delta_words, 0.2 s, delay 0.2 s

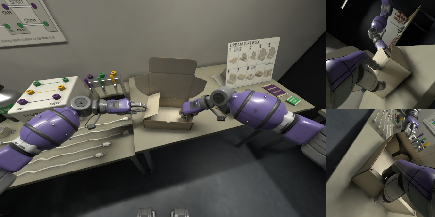R 134 486 354, 6 96 28, -100 5 4, 16, tips 11 27 127, 23 59 123, 6 58 123, -10 44 56. L -141 440 346, 46 80 39, -87 49 3, 46, tips 15 -39 125, 20 -94 128, 4 -106 126, -9 -30 77. Base. Head 0 50. Camera 521, 0 76 64, 100 0 0

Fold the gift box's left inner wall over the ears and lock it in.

R left 17 down 4 near 3 tipnear 1 ccw 1 tipleft 2 close 10t505525493i500500500m500500500r500499501 L right 12 down 14 near 2 tipnear 2 cw 2 tipleft 10 open 4t500499500i502490497m500499501r500500500 B500500500 E501500
